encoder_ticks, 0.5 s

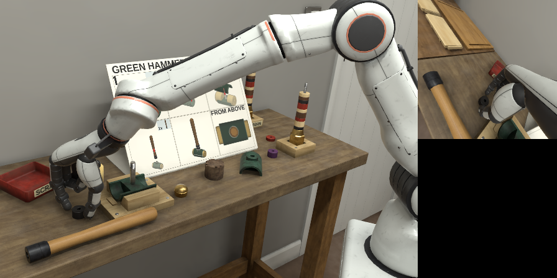R joints -19 28 91 -40 34 39, 744 197 22, 0 -1 -100, 100 -9 0, 19, tips 22 39 177, 22 97 179, 8 62 105, -14 57 93, -30 55 84. Torso joints 430. Base. Camera 242 878 561, 28 -87 -41, -94 -34 7
1832,2372,3085,1597,2435,2486,19,22,39,177,22,97,179,8,62,105,-14,57,93,-30,55,84,430,0,0,2048

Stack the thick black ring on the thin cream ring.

1832,2373,3085,1598,2436,2485,0,21,47,177,22,86,178,8,62,106,-14,58,93,-30,55,84,430,0,0,2048
